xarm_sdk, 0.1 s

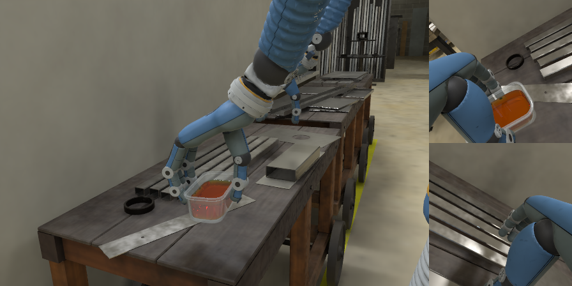R 682 -278 867, -1 4 -100, 100 -5 -1, 113, tips 26 5 198, 37 144 200, 7 144 200, -22 144 194. L 624 379 840, 1 -1 -100, -99 -13 -1, 73, tips 27 -23 198, 37 -122 200, 7 -122 200, -22 -122 193. Camera 263 1062 1167, 44 -85 -27, -89 -45 -4
right.set_servo_cartesian([682.5, -277.8, 867.4, -179.6, -2.4, 87.2])
right.set_gripper_position(624)
right.move_thumb(26.2, 5.3, 198.3)
right.move_index(37.1, 143.8, 199.9)
right.move_middle(7.4, 144.2, 200.0)
right.move_ring(-22.3, 144.4, 193.8)
left.set_servo_cartesian([624.1, 379.3, 840.0, -179.5, -0.5, -82.5])
left.set_gripper_position(404)
left.move_thumb(27.1, -22.7, 197.8)
left.move_index(37.0, -121.6, 200.0)
left.move_middle(7.1, -121.6, 199.5)
left.move_ring(-22.2, -121.6, 193.4)

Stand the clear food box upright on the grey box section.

right.set_servo_cartesian([732.7, -336.0, 872.7, -180.7, -2.2, 86.3])
right.set_gripper_position(625)
right.move_thumb(26.1, 5.5, 198.3)
right.move_index(37.1, 144.1, 199.9)
right.move_ring(-22.3, 144.6, 193.8)
left.set_servo_cartesian([618.7, 309.8, 845.8, -180.0, -0.3, -83.7])
left.set_gripper_position(321)
left.move_thumb(27.7, -40.1, 196.0)
left.move_index(36.9, -110.7, 198.6)
left.move_middle(7.3, -115.1, 198.2)
left.move_ring(-22.1, -119.3, 192.8)
